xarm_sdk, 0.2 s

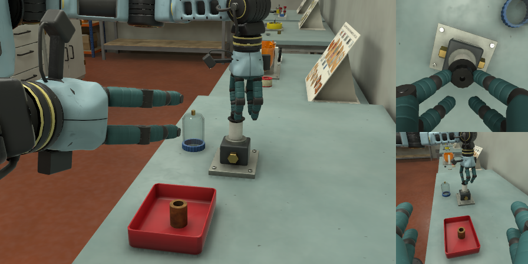R 572 -167 264, -2 97 -24, 100 2 -1, 112, tips 19 -66 131, 19 66 131, -19 66 131, -19 -66 131. L 592 285 126, 0 0 -100, -46 89 0, 22, tips 19 19 131, 19 -19 132, -19 -16 131, -19 16 131. Base. Camera 834 -560 410, -36 86 -35, 92 38 0
right.set_servo_cartesian([572.0, -167.5, 263.8, -178.3, -76.2, 89.7])
right.set_gripper_position(850)
right.move_thumb(18.6, -65.9, 131.2)
right.move_index(18.6, 65.7, 131.2)
right.move_middle(-18.6, 65.7, 131.2)
right.move_ring(-18.6, -65.7, 131.2)
left.set_servo_cartesian([591.8, 285.0, 126.3, 179.8, 0.0, -152.9])
left.set_gripper_position(165)
left.move_thumb(18.6, 19.2, 131.4)
left.move_index(18.6, -18.7, 131.6)
left.move_middle(-18.6, -15.8, 130.8)
left.move_ring(-18.6, 16.1, 130.8)
base.move(0.0, 0.0, 0.0)

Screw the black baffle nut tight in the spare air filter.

right.set_servo_cartesian([572.5, -167.8, 263.5, -177.8, -76.2, 89.1])
left.set_servo_cartesian([593.5, 274.2, 125.5, 179.8, 0.0, -185.4])
left.set_gripper_position(38)
left.move_thumb(18.6, 7.2, 126.4)
left.move_index(18.6, 1.3, 122.6)
left.move_middle(-18.6, 2.2, 122.8)
left.move_ring(-18.6, -1.9, 122.8)
